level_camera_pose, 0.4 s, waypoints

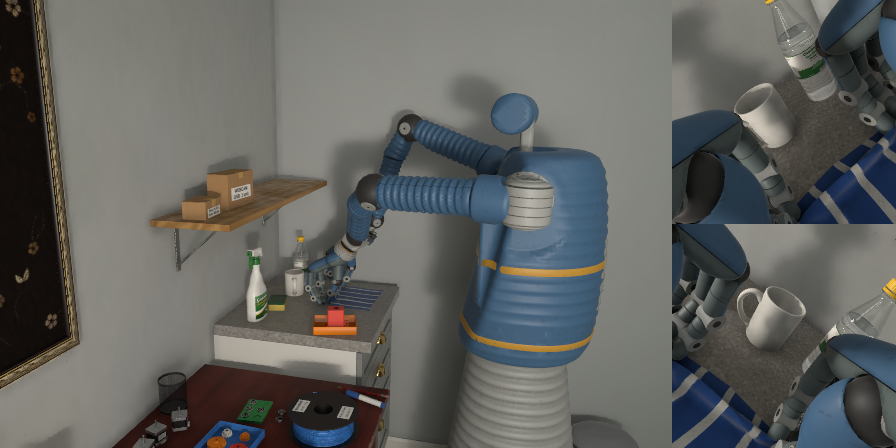R 20 742 2236, 0 100 0, -99 0 11, 0, tips 28 65 196, 38 87 199, 7 87 199, -22 84 194. L -35 742 2051, 0 100 0, 89 0 -46, 0, tips 27 -69 195, 37 -85 198, 7 -82 197, -22 -83 194. Camera 1637, 0 21 98, 100 0 0
R505685809500600500401500511000t500500500i500500500m500500500r500500500 L491686763500600500589500454000t500500500i500500500m500500500r500500500

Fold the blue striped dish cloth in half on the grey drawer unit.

R506683809501600500401501511000t501519493i499489495m501494497 L491683762500600500589500454000t502485494i499511496m500501500
